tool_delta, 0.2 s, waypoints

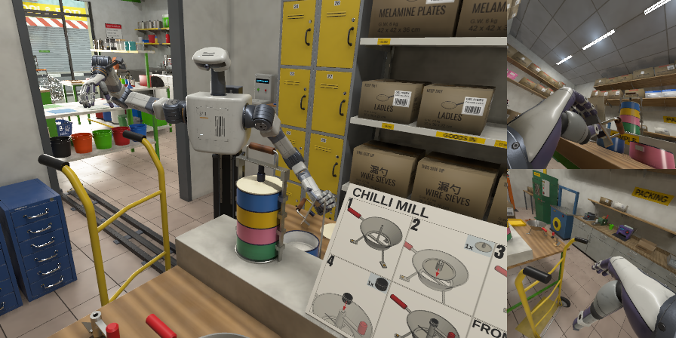R -614 217 1325, 31 91 -28, -27 -20 -94, 96, tips 15 -12 123, 21 106 124, 4 106 125, -13 107 122, -28 104 102. L 278 586 1219, -59 -10 -80, -53 80 29, 16, tips 15 -32 124, 21 -62 125, 4 -63 125, -12 -58 122, -28 -59 109. Base. Camera 638, 1 34 94, 100 -2 0

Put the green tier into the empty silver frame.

R500500500i500500500m500500500r500500500 L494505497505500490485t505469487i499521491m500510496 B500500500
